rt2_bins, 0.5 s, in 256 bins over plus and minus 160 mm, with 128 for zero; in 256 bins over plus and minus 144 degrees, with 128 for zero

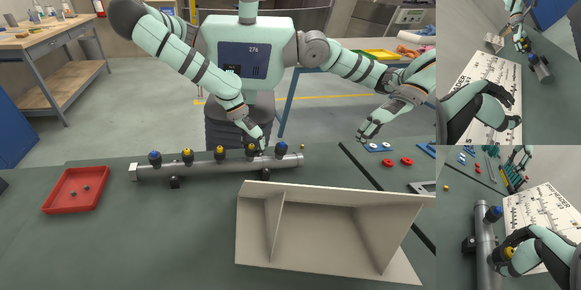R 384 66 111, 0 0 -100, 52 85 0, 33, tips 13 17 105, 21 63 105, 5 63 105. L 368 374 189, 0 0 -100, -64 77 0, 24, tips 12 -21 104, 20 -58 105, 6 -58 105. Base. Camera 860 45 528, -75 -13 -65, -18 98 0

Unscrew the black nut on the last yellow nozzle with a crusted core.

0 128 128 127 128 128 87 97 128 121 128 127 134 128 128 134 128 128 128 128 128 128 128 177 128 128 128 128 128 128 128 128 128 128 128 128
